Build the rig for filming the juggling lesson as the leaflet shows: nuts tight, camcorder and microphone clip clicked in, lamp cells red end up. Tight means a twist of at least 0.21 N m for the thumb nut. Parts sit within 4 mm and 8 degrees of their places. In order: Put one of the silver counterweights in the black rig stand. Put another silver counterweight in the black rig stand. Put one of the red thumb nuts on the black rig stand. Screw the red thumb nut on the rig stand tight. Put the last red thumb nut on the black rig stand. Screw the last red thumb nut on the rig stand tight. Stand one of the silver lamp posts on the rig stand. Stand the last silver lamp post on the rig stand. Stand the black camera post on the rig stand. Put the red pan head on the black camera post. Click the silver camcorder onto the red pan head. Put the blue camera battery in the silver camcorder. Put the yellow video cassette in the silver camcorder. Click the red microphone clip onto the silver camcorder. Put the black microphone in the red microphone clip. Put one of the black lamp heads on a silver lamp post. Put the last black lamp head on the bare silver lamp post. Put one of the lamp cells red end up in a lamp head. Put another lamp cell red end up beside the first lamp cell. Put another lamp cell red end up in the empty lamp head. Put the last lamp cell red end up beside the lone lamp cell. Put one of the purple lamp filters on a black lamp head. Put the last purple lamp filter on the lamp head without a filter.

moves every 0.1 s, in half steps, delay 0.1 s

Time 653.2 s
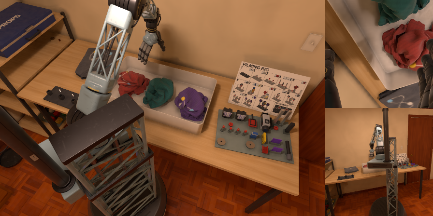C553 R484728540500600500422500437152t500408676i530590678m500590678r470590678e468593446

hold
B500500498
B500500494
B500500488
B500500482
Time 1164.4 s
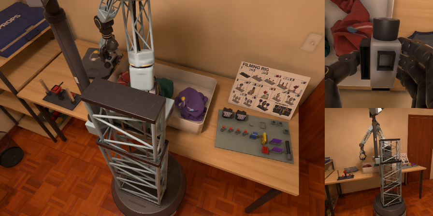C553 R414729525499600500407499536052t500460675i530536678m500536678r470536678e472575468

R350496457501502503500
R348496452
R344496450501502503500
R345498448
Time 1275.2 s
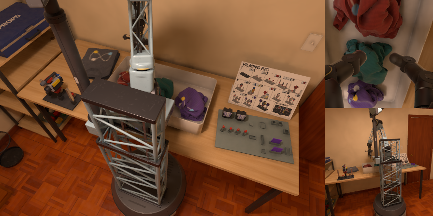C553 R468727529498600499534502594039t500466676i530625656m500528678r470624657e480569456

R668504454501496498500
R665504448
R666502449499498497500
R663500447500498496500
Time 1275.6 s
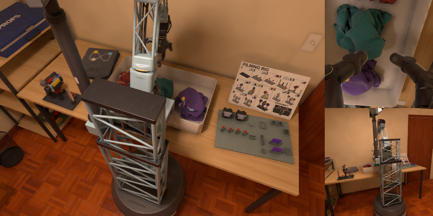C553 R502728520498600500532501595040t500467676i530625657m500530678r470624657e491568450

R658498438500496496500
R654496429
R653494427499498497500
R653496425499496497500
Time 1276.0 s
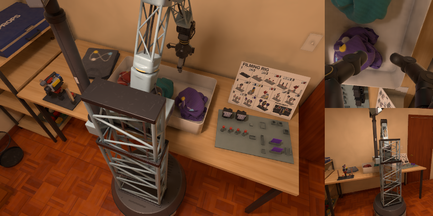C553 R535728508499600500530500596040t500467676i530625657m500531678r470624657e501568445

R656500424e562510481
R656504419498496499500
R663504414
R660502406501498498500
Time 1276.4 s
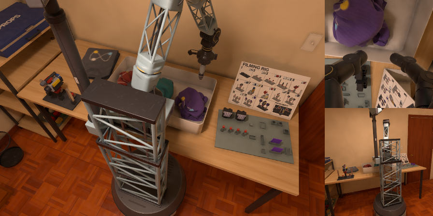C553 R566727492499600500527500596040t500467676i530625657m500531678r470624657e513570441

R647500402501498498500
R631512392499498497500
R612532385499498497500
R581564399
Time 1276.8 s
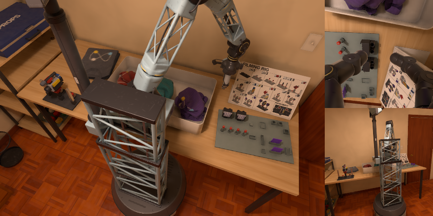C553 R597728471499600500525500597040t500467676i530625657m500531678r470624657e528574436

R544596435
R517614473
R500610496
R495594502
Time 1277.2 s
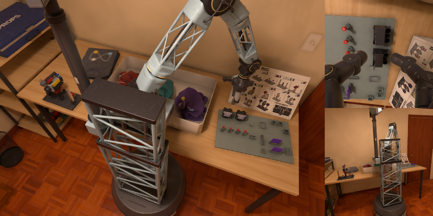C553 R608746456498600500525500597040t500467676i530625657m500531678r470624657e545583434

R494578508
R496562509
R497542505
R498522499
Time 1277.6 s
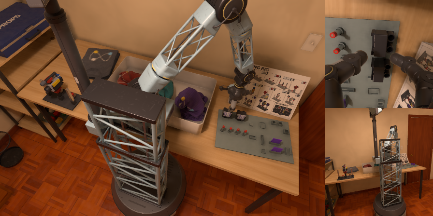C553 R608763457499600500525500597040t500467676i530625657m500531678r470624657e556592439

R498510499
hold
hold
hold
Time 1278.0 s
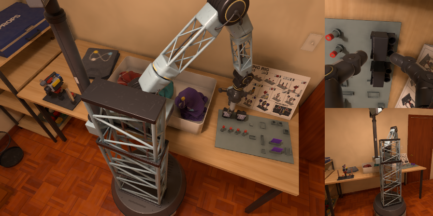C553 R608766457500600500525500597040t500467676i530625657m500531678r470624657e558594439

R499500502503498499500
R500504504505498498500
R501506507507498499500
R500508504505498498500
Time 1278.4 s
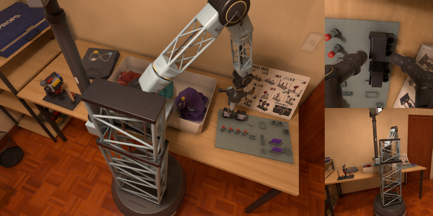C553 R608766457500600502524498597040t500467676i530625657m500531678r470624657e558594438

R499510502
R497512501
R499512502
R500512500
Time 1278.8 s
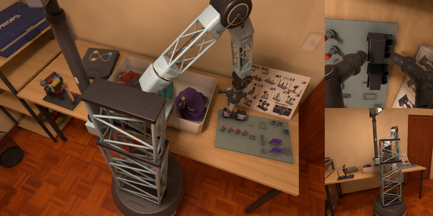C553 R608768458501600504523496597040t500467676i530625657m500531678r470624657e560595437

R500512500
R500512500
R500510500
R500510500
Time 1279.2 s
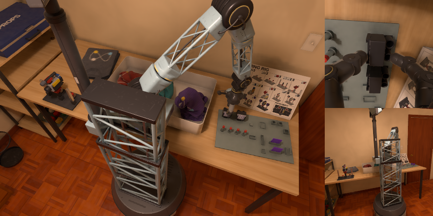C553 R608771458501600504523496597040t500467676i530625657m500531678r470624657e562597437

R500510500
R500512500
R501512498
R501512498
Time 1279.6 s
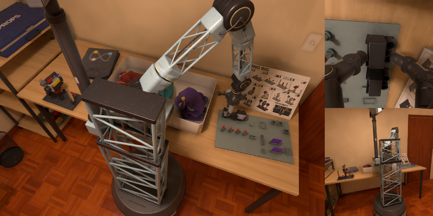C553 R608773458501600504523496597040t500467676i530625657m500531678r470624657e563598438

R500508500
R499506502
R499504502
hold
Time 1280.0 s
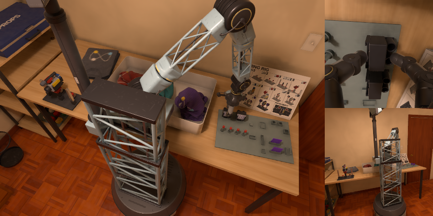C553 R608775458501600504523496597040t500467676i530625657m500531678r470624657e565600438

hold
R498500499t500501500
R499502497t500504500m500497500
R499506497t500506500m500495500
hold
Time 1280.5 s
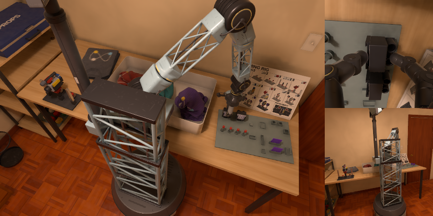C553 R608776458501600504523496597037t500469676i530625657m500529678r470624657e565600438

Rt500505500m500495500
Rt500501500m500495500
Rm500494500
Rm500493499
Rm500493499
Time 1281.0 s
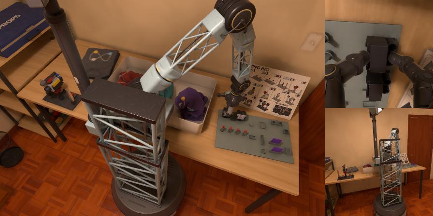C553 R608776458501600504523496597032t500472676i530625657m500527679r470624657e565600438

Rt500500499m500492499
hold
Rm500492499
Rm500491499
Rt500501500
Rm500490498
Rm500489498
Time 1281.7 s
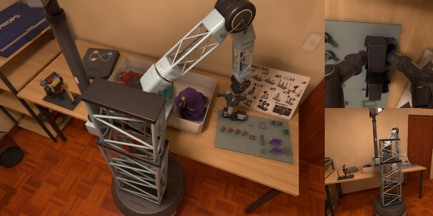C553 R608776458501600505523495597031t500470676i530625657m500524680r470624657e565600437

R499500497t500501500
R499498497m500489498
R499494497m500488497
R499490497m500487497
R499484497
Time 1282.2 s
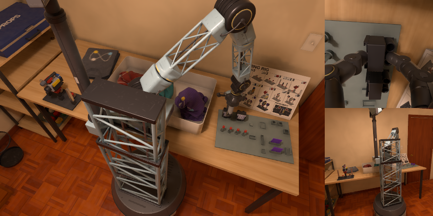C553 R608775458501600504523495597031t500468677i530625657m500523681r470624657e565600437

R500478500m500487497
R500468500m500487497
R502460501t500503499m500487497
R501448503t500503499m500486497
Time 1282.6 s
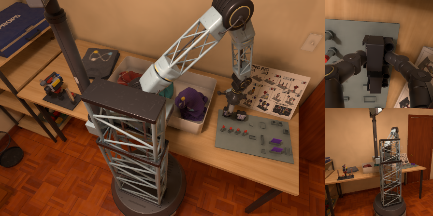C553 R608770458501600504523496597030t500467677i530625657m500521682r470624657e562597436

R501444503t500508498i500499501m500484494r500499501
R501462503t500516495i500496504m500473487r500497503
Rt500524492i500492507m500462480r500494505
R500500500t500525492i500491507m500460478r500492506
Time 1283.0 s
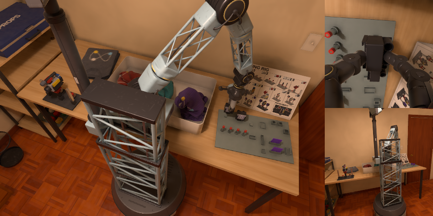C553 R608761458501600504523496597029t500467676i530623659m500519682r470623658e556590435

R500500500t500524492i500492507r500492506
Ri500492506r500492506
Ri500492505r500492505
R500502500i500492505r500492505
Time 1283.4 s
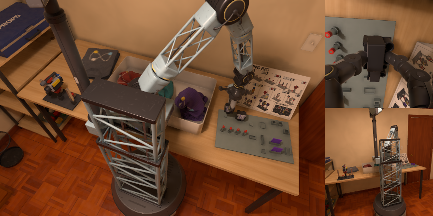C553 R608761458501600504523496597027t500470675i530612667m500520682r470613666e556591435

R500506500502500501500i500494504r500492505
R500514500503500499500i500493504r500493504
R500522500505500498500r500493504
R500526500i500497501r500494504
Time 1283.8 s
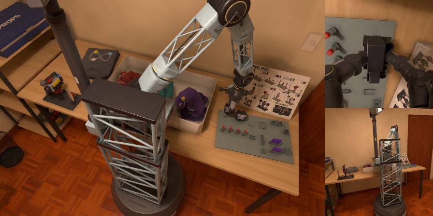C553 R608763458501600505523495597027t500470675i530603673m500520682r470603671e557591434

R501526498505500498500i500497501r500494503
R501524498i500496501r500494503
R501518498504500497500i500495502
R500512500503500499500
